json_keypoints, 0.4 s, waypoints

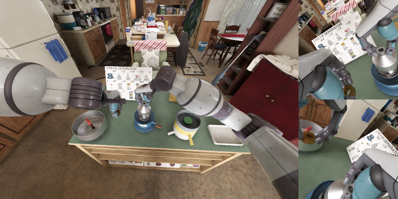R 612 37 1001, 0 1 -100, 64 77 1, 21, tips 21 36 153, 31 75 154, 6 80 154. L 525 171 1039, 0 0 -100, -100 -7 0, 27, tips 21 -31 153, 30 -76 154, 6 -79 155. Base. Head 0 45. Camera 191 0 1458, 71 0 -71, 0 -100 0
{"right": {"points": [611.8, 36.8, 1121.2, 598.8, 21.6, 1001.1, 625.4, 53.4, 1001.3], "thumb": [21.1, 35.6, 152.9], "index": [30.5, 75.1, 153.9], "middle": [6.1, 79.8, 154.3]}, "left": {"points": [525.7, 170.9, 1159.3, 501.9, 169.2, 1039.4, 548.3, 172.5, 1039.2], "thumb": [21.2, -30.9, 153.1], "index": [30.1, -76.4, 154.0], "middle": [6.3, -79.2, 154.5]}, "base": [0.0, 0.0, 0.000], "head": [0.002, 0.784]}

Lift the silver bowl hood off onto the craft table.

{"right": {"points": [618.6, 31.7, 1176.1, 609.9, 21.7, 1056.1, 627.7, 42.9, 1056.2], "thumb": [25.1, 58.7, 145.9], "index": [29.7, 62.3, 149.2], "middle": [6.1, 70.8, 151.3]}, "left": {"points": [525.7, 171.1, 1159.8, 509.7, 169.9, 1039.9, 540.5, 172.1, 1039.8], "thumb": [22.5, -51.0, 148.0], "index": [29.5, -68.6, 151.5], "middle": [7.0, -68.3, 149.8]}}
